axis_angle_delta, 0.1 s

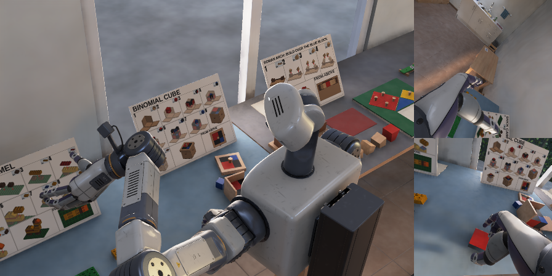R 387 -37 780, 16 30 -94, 88 -48 0, 47, tips 15 5 125, 15 89 125, 6 44 75, -10 41 66, -22 39 59. L 403 438 1355, 93 16 -34, 28 -89 35, 96, tips 15 12 123, 21 -106 124, 4 -106 125, -13 -107 122, -28 -104 102. Base. Camera -484 860 2225, 54 -55 -63, -71 -71 1

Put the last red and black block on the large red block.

right position: 0.1 0.1 -1.2; rotation: 0.15 -0.93 -0.34 0.1; gripper: 4.7; thumb: 0.0 0.0 0.0; index: 0.0 0.0 0.0; middle: 0.0 0.0 0.0; ring: 0.0 0.0 -0.1; little: 0.1 0.0 -0.1
left position: 0.0 0.0 0.0
base: 0.0 0.0 0.0
